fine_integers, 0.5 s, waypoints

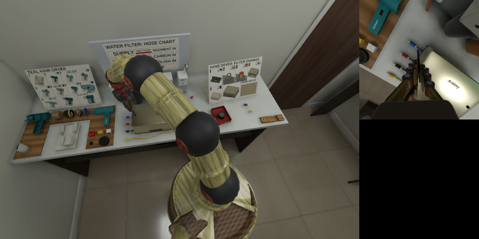R 714 129 157, 0 0 -100, 26 -97 0, 4. Head -32 59. Camera 40 159 993, 43 -27 -86, -52 -85 1
71449,12919,15672,-31125,-4070,56,365,-5511,10284

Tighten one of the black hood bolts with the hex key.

71348,10717,15574,-31142,4455,-32,2,-5507,10284
